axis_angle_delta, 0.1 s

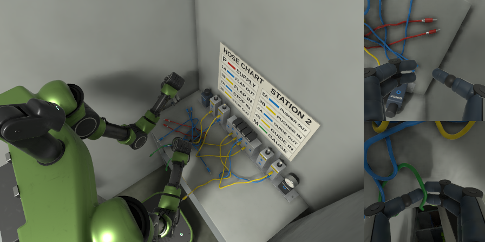R 400 143 34, 0 0 -100, -15 -99 0, 0, tips 0 -9 130, 12 8 131, -12 8 132. L 515 400 182, 0 0 -100, -26 97 0, 24, tips 0 21 130, 12 -20 131, -12 -20 131. Base. Camera 212 -380 1277, 22 48 -85, 83 -54 -10

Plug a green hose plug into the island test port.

right position: 0.0 -0.2 0.1; rotation: -0.12 0.22 0.97 0.3; gripper: 0.0; thumb: 0.0 0.9 -0.5; index: 0.0 -0.5 -0.3; middle: 0.0 -0.7 -0.4
left gripper: 2.4; thumb: 0.0 0.0 0.0; index: 0.0 0.0 0.0; middle: 0.0 0.0 0.0
